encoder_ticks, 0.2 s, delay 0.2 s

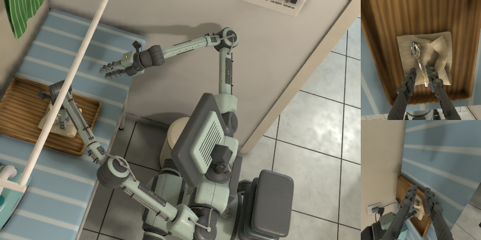R joints -39 104 62 124 -99 67 -41, 563 -296 981, 72 9 -69, -70 0 -72, 22. L joints 109 -10 -109 37 120 -92 49, 659 -86 885, 0 0 -100, 9 -100 0, 28. Torso joints 242. Camera 305 618 2393, -4 -49 -87, -96 -23 18
1605,3233,2756,3460,925,2807,1577,22,3291,1938,802,2467,3408,998,2605,28,242

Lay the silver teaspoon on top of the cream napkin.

1605,3234,2756,3460,925,2808,1578,22,3338,1942,840,2447,3408,934,2597,27,242
